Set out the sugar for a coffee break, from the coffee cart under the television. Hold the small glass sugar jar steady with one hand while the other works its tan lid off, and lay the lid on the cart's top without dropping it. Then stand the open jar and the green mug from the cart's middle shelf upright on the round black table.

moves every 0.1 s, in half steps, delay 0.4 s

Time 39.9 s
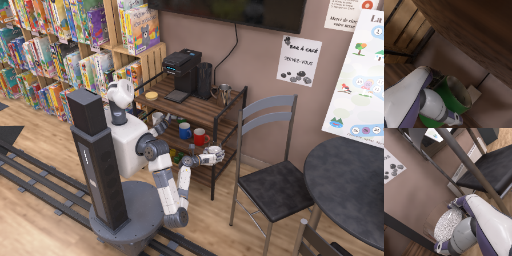C536 R532801608535520592593500464079t515504624i521600626m504596626r487596622l472593608e480813494 L477810719593511534531524408071t515498626i520411626m503411625r487410621l472411609e376830629

R504488507500496500500 L426460413490516498500
R505486509499494499500 L424464415492522497500e384476489
R507486510499494499500 L422470415496528493500e369462487
R507484510500494500500 L420478413499532490500e359450474
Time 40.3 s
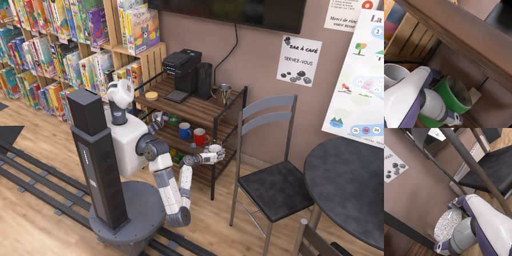C536 R533799609533520592594500467079t515504624i521600626m504596626r487596622l472593608e483812495 L464802702592516536533519408071t515498626i520411626m503411625r487410621l472411609e357829628

R505484509500494500500 L423486416502534484500e368442451
R505486509500494500500 L430490423506532483500e389442432
R504488507 L446496441507526485500e424454426
R504492504500498500500 L463500458507518487500e459472434
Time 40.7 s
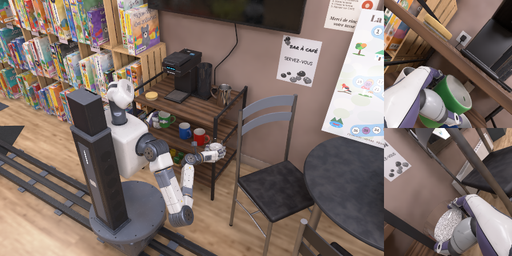C536 R535797612529520594596500471079t515504624i521600626m504596626r487596622l472594608e487811496 L448795683597514519517514402071t514498626i520411626m503411625r487410621l472411609e333823624

L479502478503510492500e484488457
R500496500 L492502491502504496500e496496482
Le500500497
hold
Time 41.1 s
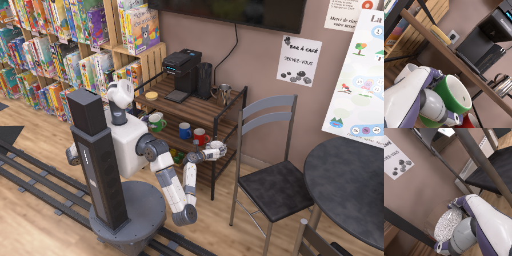C536 R535795613526520594596500473079t515504624i521600626m504596626r487596622l472594608e490809496 L438794671600506503502516401071t514498626i520411626m503411625r487410621l472411609e317814611

hold
hold
hold
hold
